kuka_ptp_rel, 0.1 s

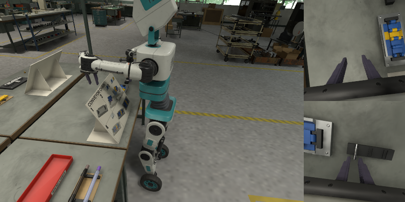R joints 87 72 -104 123 -100 77 -138, 356 -313 37, 0 0 -100, 17 -99 0, 26. L joints 96 14 -103 69 107 -67 -28, 556 -2 113, 4 -26 -96, -99 -16 0, 51. Torso joints 406. Base. Camera -179 1039 736, 19 -82 -55, -97 -25 5

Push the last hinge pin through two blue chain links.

R: PTP_REL {A1 -0.29, A2 -0.10, A3 -0.17, A4 0.25, A5 -0.83, A6 -0.22, A7 1.04}
